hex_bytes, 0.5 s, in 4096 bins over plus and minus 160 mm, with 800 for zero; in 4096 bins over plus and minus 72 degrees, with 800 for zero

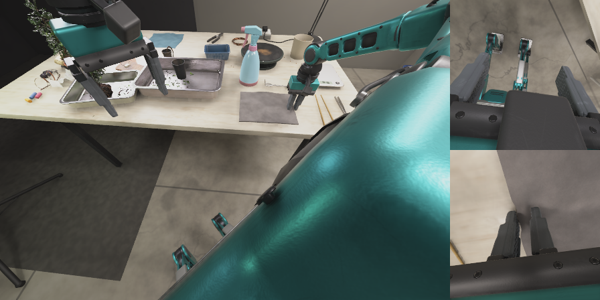R 292 427 521, 0 100 1, -100 0 10, 19. L -174 187 256, 0 100 0, 77 0 64, 94. Camera 442, 0 83 56, 100 0 0

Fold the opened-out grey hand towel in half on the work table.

80383C7F78067FC804ED5800800800800800800000
